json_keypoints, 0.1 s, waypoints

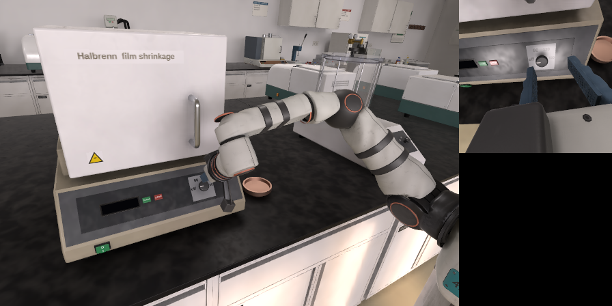R 430 -514 195, 0 -77 -64, -98 -13 16, 55. Camera 674 40 559, -44 -79 -43, -88 47 5
{"arm": {"points": [430.3, -422.1, 272.6, 467.0, -509.1, 189.6, 394.0, -519.2, 201.4]}}

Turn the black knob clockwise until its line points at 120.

{"arm": {"points": [430.3, -423.7, 268.8, 463.4, -511.1, 186.4, 397.3, -520.3, 197.1]}}
